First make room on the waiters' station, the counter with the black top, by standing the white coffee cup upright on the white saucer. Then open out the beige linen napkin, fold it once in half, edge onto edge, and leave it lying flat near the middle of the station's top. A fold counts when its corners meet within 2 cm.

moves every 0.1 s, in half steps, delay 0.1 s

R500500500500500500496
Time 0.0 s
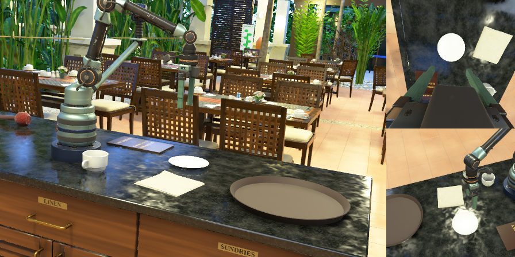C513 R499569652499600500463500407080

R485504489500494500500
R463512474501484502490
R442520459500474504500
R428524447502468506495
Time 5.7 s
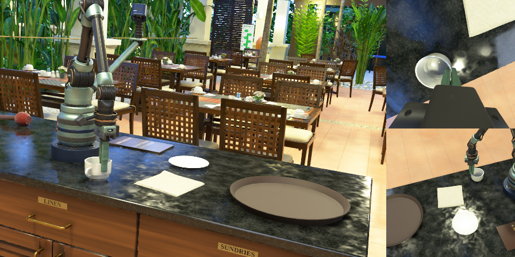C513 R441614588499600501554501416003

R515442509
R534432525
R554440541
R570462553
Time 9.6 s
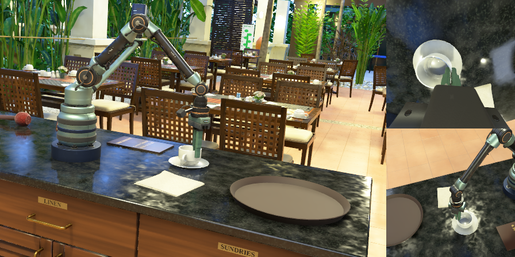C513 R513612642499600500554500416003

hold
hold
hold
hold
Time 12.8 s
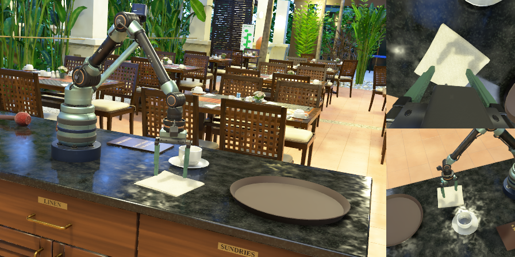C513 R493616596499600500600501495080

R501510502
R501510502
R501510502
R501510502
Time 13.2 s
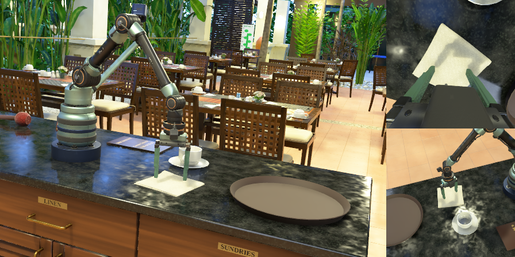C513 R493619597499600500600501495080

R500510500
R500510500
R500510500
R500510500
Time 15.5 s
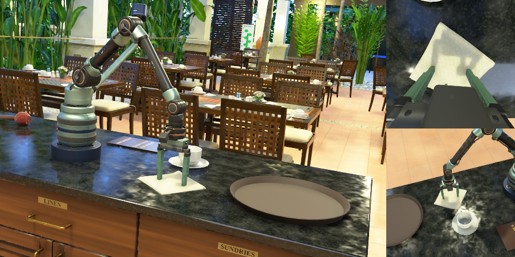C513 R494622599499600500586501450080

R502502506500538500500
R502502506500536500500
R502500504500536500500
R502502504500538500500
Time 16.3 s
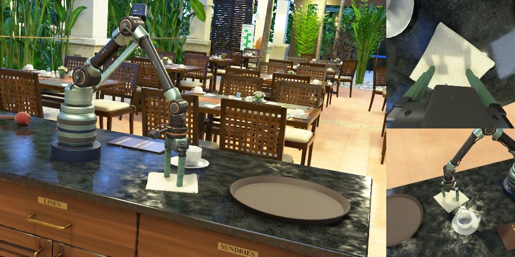C513 R495622601499600500543501410080

R501502502500538500500
R501502502500538500500
R501502502500536500500
R501502502500536500500
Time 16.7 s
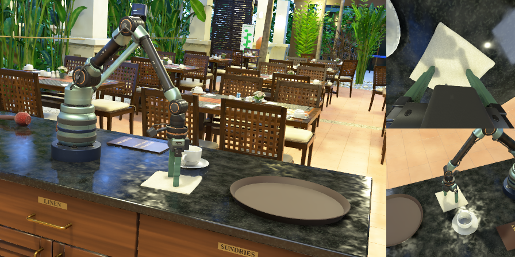C513 R495622601499600500516500401080

R501502502500536500500
R501502502500536500500
R502502504500536500500
R502502504500538500500
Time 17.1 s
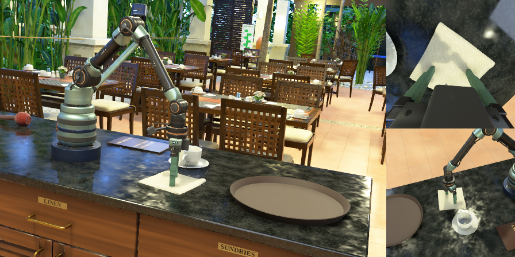C513 R495622601499600500492500400080

R499500503500538500500
R499500503500536500500
R501502502500536500500
R501502502500536500500
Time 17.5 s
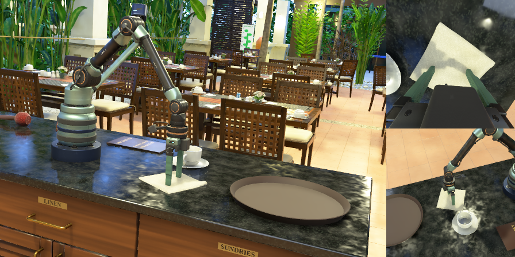C513 R495622602499600500461500408080

R502502504500536500500
R502502504500536500500
R502502504500538500500
R502502504500538500500
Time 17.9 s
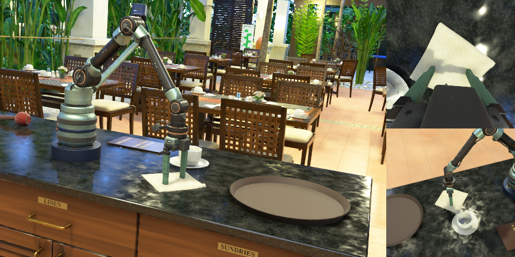C513 R496622603500600500437500422080

R502500504500536500500
R502502504500536500500
R502502504500536500500
R502502506500536500500
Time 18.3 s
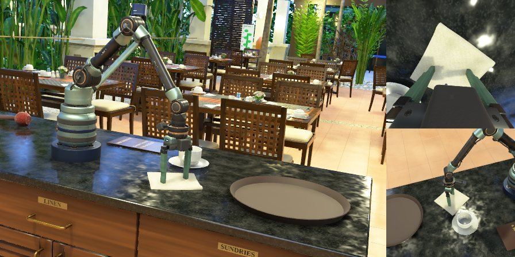C513 R496622603500600500418500443080

R502502506500536500500
R502502506500536500500
R503502507500536500500
R503502507500538500500
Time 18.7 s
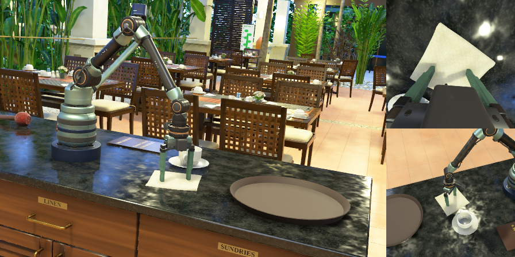C513 R497622604499600500407500464080

R502502506500536500500
R502502506500534500500
R502502506500530500500
R502502506500524500500
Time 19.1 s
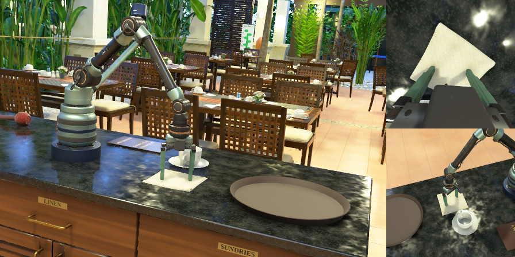C513 R497622606499600500400499494080

R502502504500516500500
hold
hold
R500476500500488500497
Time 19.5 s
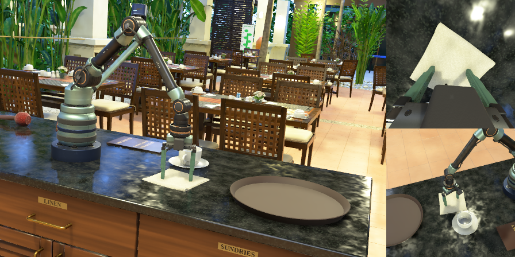C513 R498622606499600500400499504080

R501454502500478500490
R506462508500470500500
R510480513500466500489
R512492514500464500500
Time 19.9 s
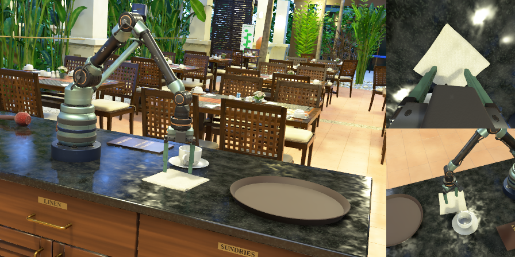C513 R498615608499600500401499486062

R513498516500464500490
R513502516501464502500
R513502516501464502491
R513500516500464500500
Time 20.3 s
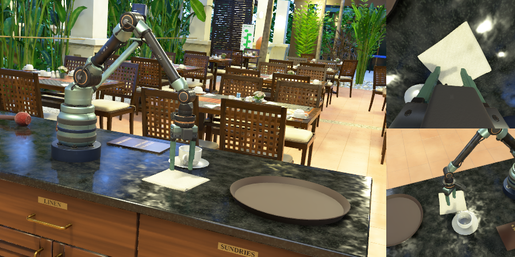C513 R501615611499600501407499463051

R511500517500464500491
R511500517500464500500
R513500516500464500491
R513500516500466500500
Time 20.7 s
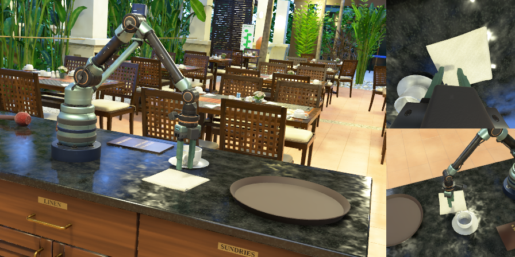C513 R504615615498600501423499436025

R513500516500466500494
R511506517500466500500
R511514515500470500500
R510518513500476500500
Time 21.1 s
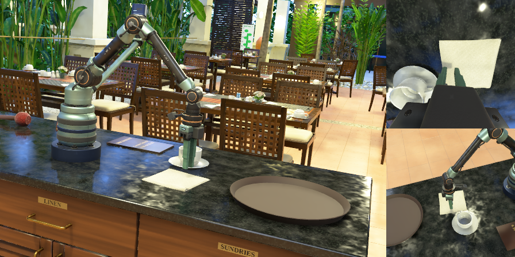C513 R506615618498600501440499420018

R508520510500484500500
R504514505500492500500
hold
hold
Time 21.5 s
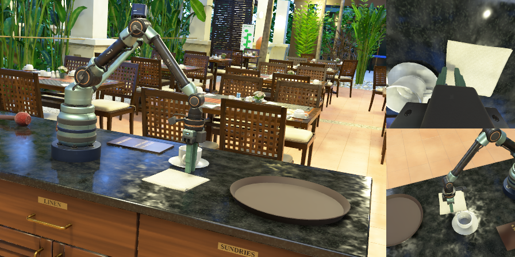C513 R508619620498600501451500413018

R500500500
hold
R501506502
R502510504
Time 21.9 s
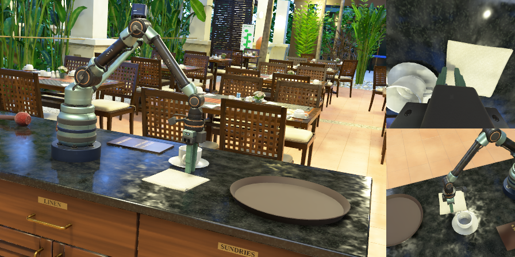C513 R508620620498600501451500413018

R503512501
R502512499
R500510500
R500506500
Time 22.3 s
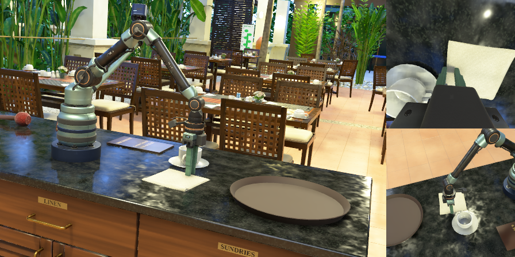C513 R508622621498600501451500413018

R500504500
hold
hold
R498504501500500500491
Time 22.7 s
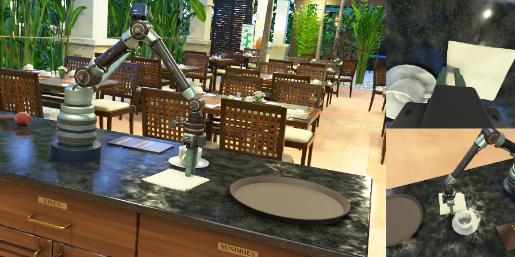C513 R508622621498600501451500413018

hold
R500502500
hold
R498504501500500500495
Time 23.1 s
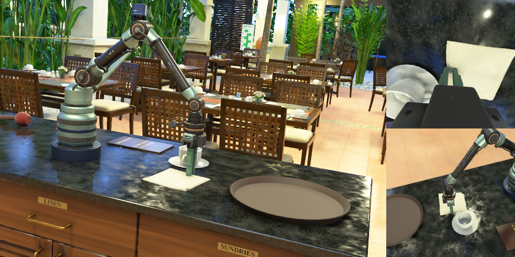C513 R508622621498600501451500413010

hold
hold
R496504500
hold
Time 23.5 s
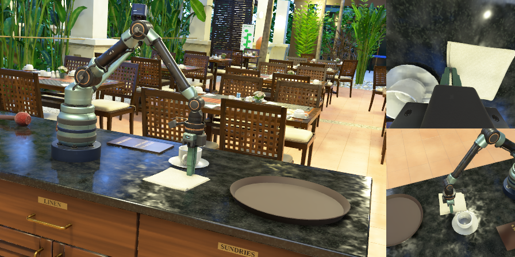C513 R509622620499600500451500413004

R496504502501500502508
hold
R500500500500500500500
hold
hold
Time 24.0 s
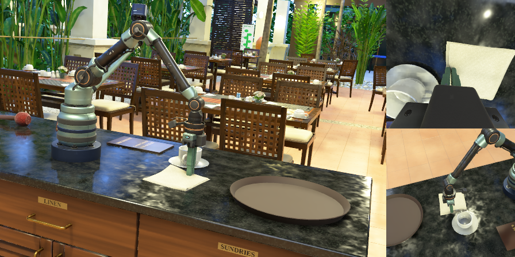C513 R508622621498600500451500413003

hold
hold
R498486496
R495472493499500498500
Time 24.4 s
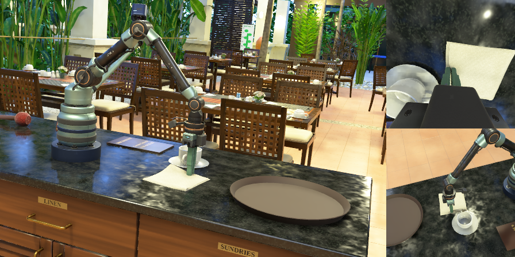C513 R508622620499600500451500413003

R495470493
R497476493
R498486496
hold
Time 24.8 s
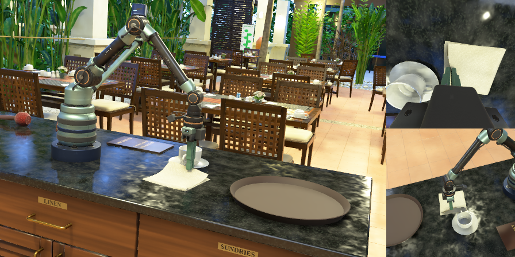C513 R508616619500600500451500413003

hold
hold
hold
R488490477
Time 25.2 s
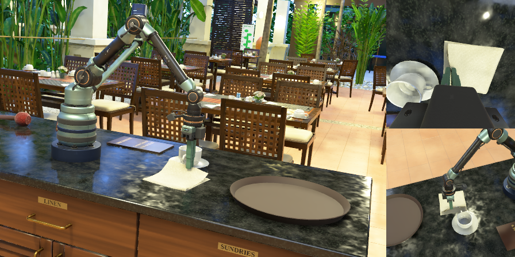C513 R507616619499600500451500413003

R474480452
R466480438
R463482431
R459486428
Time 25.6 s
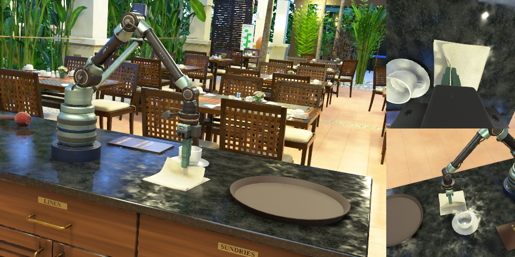C513 R502612608500600500451500413003

R459492428
R459496428
R459498428
R459502428
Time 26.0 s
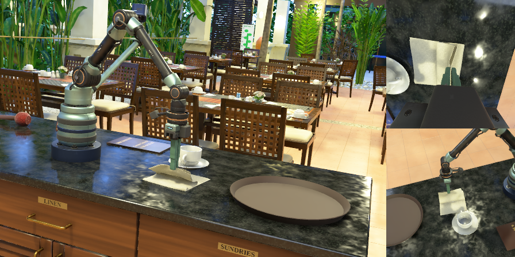C513 R494610595499600500451500413003

R461504427
R460504426
R459506428
R459508428
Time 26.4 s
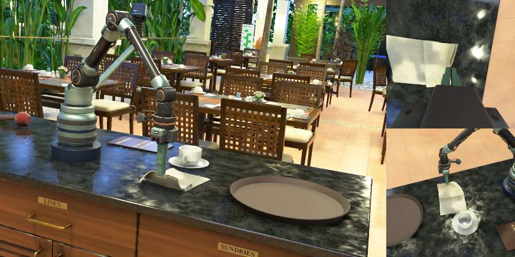C513 R484611576499600501451500413003

R460512430
R464522435
R467532442
R475534454
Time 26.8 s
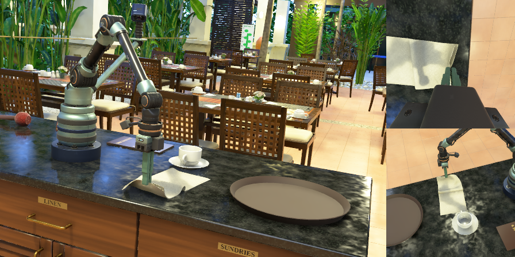C513 R476614563499600501451500413003

R482530468497500499511
R490520480
R492510486500500500513
R490504480
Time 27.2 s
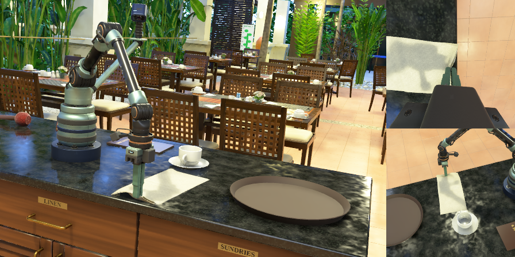C513 R472620556500600500451500413004

R486502478500500500504
R486496478
R489490479
R495476487
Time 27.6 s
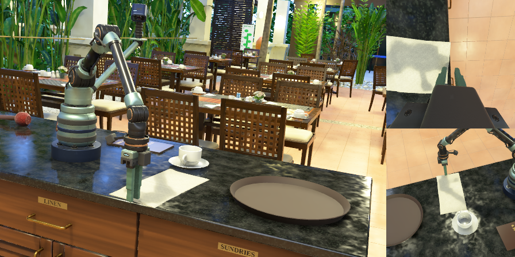C513 R469620551500600500451500413020

R498464496
R500474500
hold
hold
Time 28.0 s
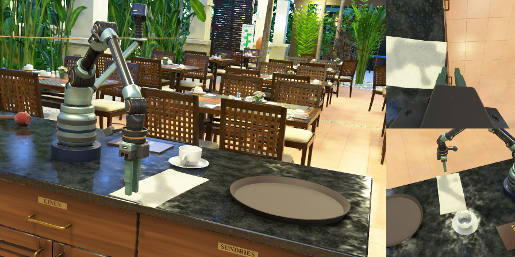C513 R468615550500600500451500413020

R510490509500490500500
R521482519500478500500
R525482524500468500500
R527488523500464500500
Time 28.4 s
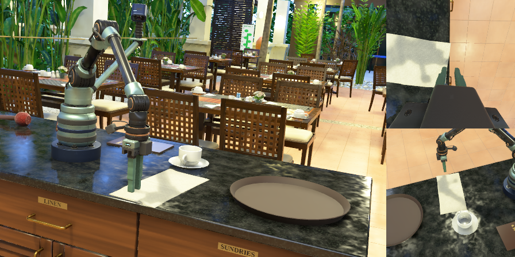C513 R471612552500600500461500408020

R528494525500464500500
R525498524500464500500
R525500524500462500500
R525500524500462500500
